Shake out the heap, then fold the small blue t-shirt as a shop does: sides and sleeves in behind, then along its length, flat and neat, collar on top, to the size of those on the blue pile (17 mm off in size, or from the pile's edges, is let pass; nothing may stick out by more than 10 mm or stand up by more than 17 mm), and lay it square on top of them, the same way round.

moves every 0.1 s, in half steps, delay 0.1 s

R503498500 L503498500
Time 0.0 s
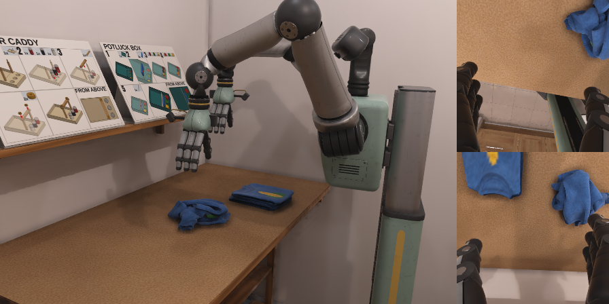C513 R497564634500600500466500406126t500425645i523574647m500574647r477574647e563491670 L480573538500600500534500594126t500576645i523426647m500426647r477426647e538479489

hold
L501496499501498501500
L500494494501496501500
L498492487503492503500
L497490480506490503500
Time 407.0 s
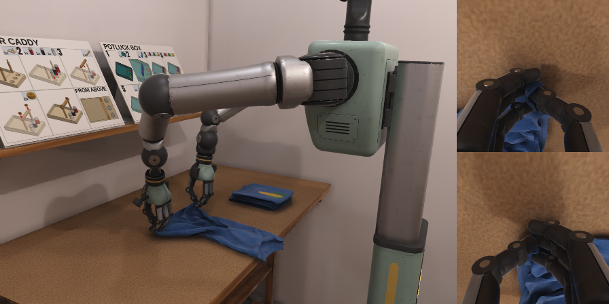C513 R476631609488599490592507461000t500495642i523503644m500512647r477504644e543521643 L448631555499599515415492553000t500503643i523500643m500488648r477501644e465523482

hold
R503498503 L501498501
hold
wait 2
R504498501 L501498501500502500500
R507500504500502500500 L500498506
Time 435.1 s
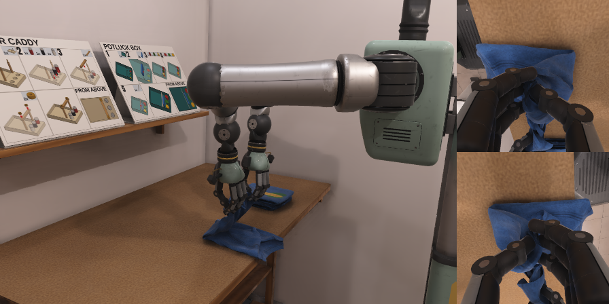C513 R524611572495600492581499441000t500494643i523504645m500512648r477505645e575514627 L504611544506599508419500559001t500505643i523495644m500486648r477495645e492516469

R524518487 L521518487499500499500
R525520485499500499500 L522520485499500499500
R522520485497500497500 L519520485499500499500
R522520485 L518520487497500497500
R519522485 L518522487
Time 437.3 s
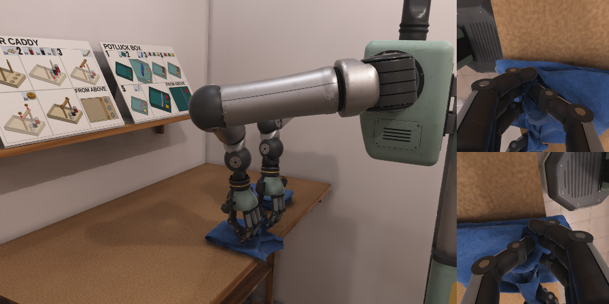C513 R536628563500599486581492443000t500495643i523504645m500512648r477505645e576527627 L516629536512599504419507559001t500505643i523495644m500486648r477495645e494527467

R504516496 L504514498499500499500
R507514496500500497500 L503514500500500497500
L503508500
L501502499500500500500
hold
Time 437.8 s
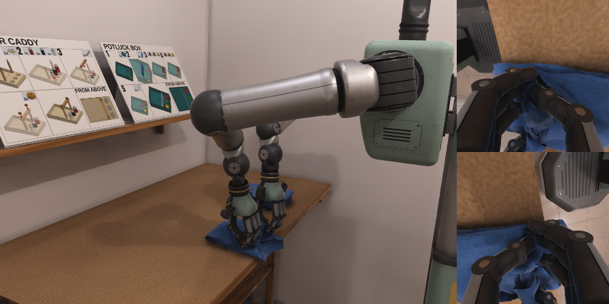C513 R537632562503599485581489443000t500495643i523504645m500512648r477505645e576530625 L516632536514599502420510559001t500505643i523495644m500486648r477495645e494530469

hold
R501500499
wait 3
R503502500 L501502499
R503504500499500499500 L501506499
R503506500 L503508497499500499500
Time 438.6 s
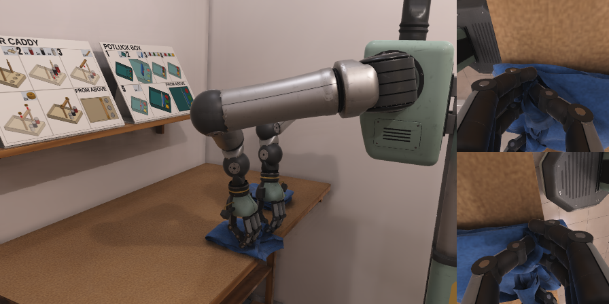C513 R537633562503599485581489443000t500495643i523504645m500512648r477505645e576530625 L516633536514599502420510559001t500505643i523495644m500486648r477495645e494530469

R501506499 L503506500
R501508499 L503506500
R503508500 L503506497
R503508500 L501506499
R501506499499500499500 L500506500499500499500
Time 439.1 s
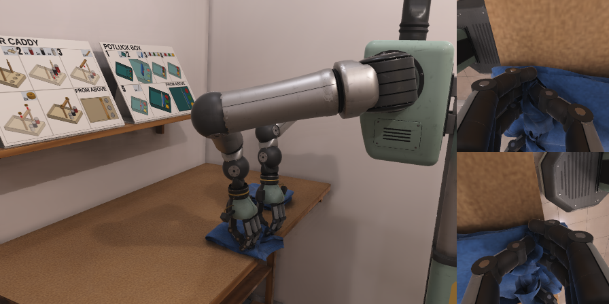C513 R537635562503599485581488443000t500495643i523504645m500512648r477505645e576531625 L516635535515599502420511559001t500505643i523495644m500486648r477495645e495531469

R501506499 L501508501t500493497i500501500m500511496r500502499
R500498500500500500500t500507497i500498499m500489496r500497499 L501498499500500500500t500491495i500503499m500512495r500503499
Lt500490495m500513495
L501498499r500503499
Rt500508497r500497499
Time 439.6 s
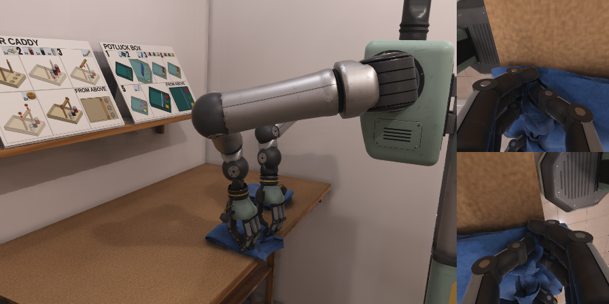C513 R537635562504599484581488443000t500495643i523503645m500513648r477505645e576532625 L516635535515599501420512559001t500504643i523497644m500486648r477496644e495531469

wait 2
Rt500510495i500497499m500487495r500495498
Rt500512494i500496499m500486495r500494498 Lt500495498i500498501m500510496r500499500
Rt500511494
R503500500t500506497i500500501m500488496r500498500
Rt500505498i500502501m500489496r500499500
hold
Rt500507497i500500499m500488496r500497499
Rt500509495i500498499m500487495r500496498
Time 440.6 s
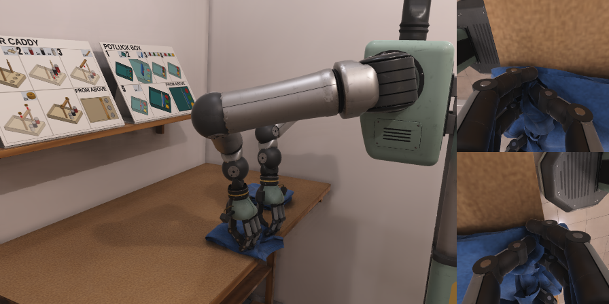C513 R537635562504599484581488443000t500495643i523501644m500513648r477503645e576532625 L516635535515599501420512559001t500504643i523496645m500486648r477495644e495531469

Rt500510495m500486495r500495498
Rt500512494i500497499m500485494r500494498
Rt500514492m500483493r500494497
Rt500516491i500496498m500482493r500493497
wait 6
R507496496497498494500t500513493i500501501m500483493r500495498 L507496496494500495500t500496498i500499500m500510496
R511490491491498489500t500506497i500505502m500487495r500500499 L511492491491502489500t500501500i500497501m500508497r500498501
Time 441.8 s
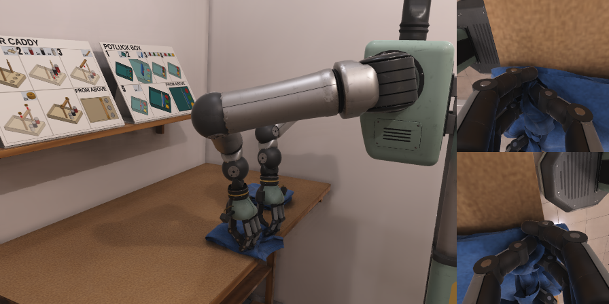C513 R537635562504599484581488443000t500496643i523496642m500514649r477502645e576532625 L516635535515599501420512559001t500504643i523496645m500486648r477495644e495531469

R511490491491498489500t500494501i500513504m500496497r500508501 L511492491493502490500t500509502i500492502m500502499r500493502
R512494493496498493500t500494502i500511504m500495498r500506502 L511494491496500493500t500507502i500495502m500504499r500495502
R514494491t500490502i500512503m500498498r500509502 L511494491t500510502i500493502m500500499r500493502
R512494490499500499500t500492502i500506502m500497498r500504501 L512494490499500499500t500506501i500497501m500501499r500498501
R511496491t500490501i500506500m500502498r500506500 L512496490t500509500i500495500m500497499r500495500
